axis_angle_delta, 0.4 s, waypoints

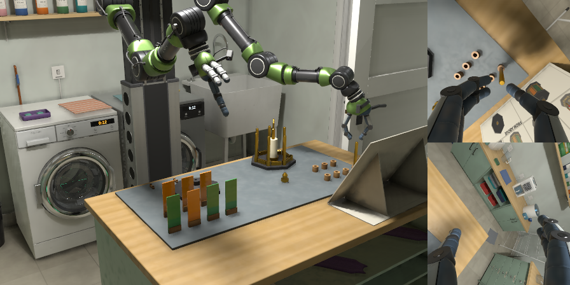R 846 -223 1294, 80 -4 -59, 53 -41 74, 126, tips 0 -75 146, 12 74 147, -12 74 147. L 698 492 1009, -1 -1 -100, 79 62 -1, 25, tips 0 21 145, 12 -21 146, -12 -21 147. Base. Camera 1845 -883 1573, -80 50 -32, 54 84 -2

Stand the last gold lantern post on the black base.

right position: -0.1 0.0 0.0; index: 0.0 0.0 0.0; middle: 0.0 0.0 0.0
left position: 0.7 0.7 -3.3; rotation: 0.20 -0.38 -0.90 1.9; gripper: 2.6; thumb: 0.0 0.0 0.0; index: 0.0 0.0 0.0; middle: 0.0 0.0 -0.1
base: 0.0 0.1 0.0
